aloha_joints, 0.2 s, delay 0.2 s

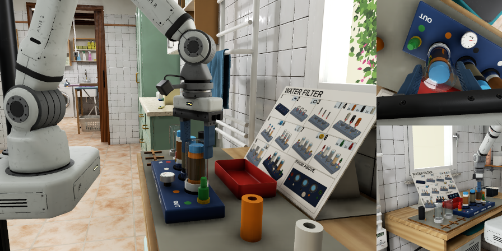R joints 17 16 120 0 44 -59, 468 -128 138, 0 0 -100, -66 75 0, 59. Torso joints 455. Base. Camera 422 -761 309, 4 98 -18, 100 -4 0
[0.304, 0.271, 2.099, 0.004, 0.775, -1.033, 0.54, 0.455, 0.000, 0.000, 0.000]

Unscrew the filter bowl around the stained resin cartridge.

[0.304, 0.269, 2.101, 0.004, 0.772, -0.122, 0.54, 0.455, 0.000, 0.000, 0.001]
